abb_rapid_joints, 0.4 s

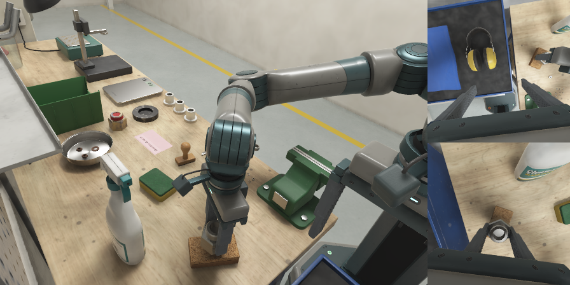R joints 73 41 -65 88 76 -102 63, 674 -299 71, 1 0 -100, -34 -94 0, 55. L joints 97 4 -75 74 93 -107 72, 632 -64 253, 0 0 -100, 0 -100 0, 128. Torso joints 740. Camera 937 -59 597, -55 -58 -61, -76 64 8
T_ROB_R: MoveAbsJ [72.6,40.9,-64.7,88.3,75.6,-102.4,62.7], vmax, fine, tool0;
T_ROB_R: g_MoveTo 55.2;
T_ROB_L: MoveAbsJ [97.2,3.6,-75.2,74.5,92.9,-106.5,72.3], vmax, fine, tool0;
T_ROB_L: g_MoveTo 128.0;
Set_torso [740.4];

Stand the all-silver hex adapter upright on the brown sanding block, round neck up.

T_ROB_R: MoveAbsJ [72.3,41.0,-64.6,88.6,75.5,-102.2,63.0], vmax, fine, tool0;
T_ROB_R: g_MoveTo 45.1;
T_ROB_L: MoveAbsJ [97.2,3.7,-75.2,74.7,92.9,-106.5,72.3], vmax, fine, tool0;
